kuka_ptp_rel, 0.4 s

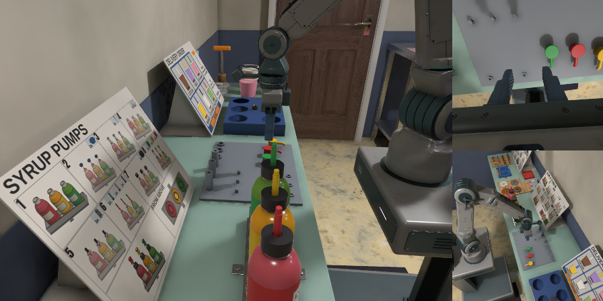R joints -27 12 -34 125 11 45 -12, 436 -1 931, 1 0 -100, -3 -100 0, 41. Torso joints 455. Camera 471 778 1265, 9 -89 -45, -100 -10 0

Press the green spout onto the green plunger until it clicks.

PTP_REL {A1 13.07, A2 6.86, A3 6.59, A4 1.86, A5 5.19, A6 -7.89, A7 -32.86}
